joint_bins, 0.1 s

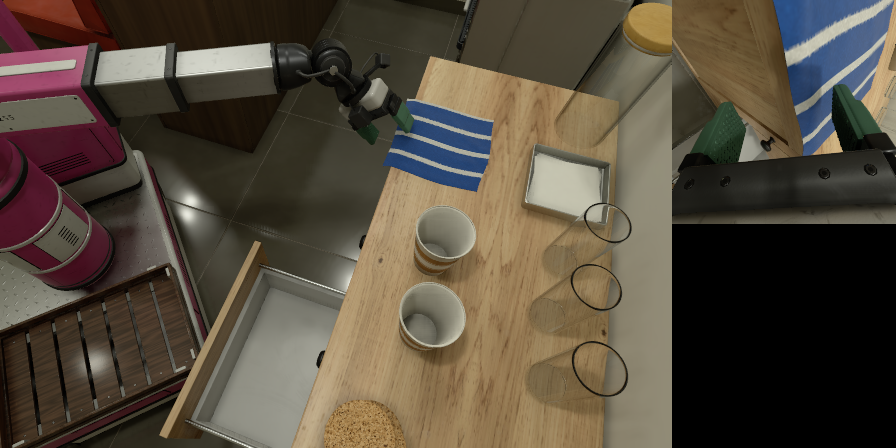R joints -72 91 110 150 -25 -53 127, 275 853 798, 50 49 -71, 51 49 70, 84. Camera 744 506 1467, -42 20 -89, 43 90 0

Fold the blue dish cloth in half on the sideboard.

127 126 127 126 113 140 139 223
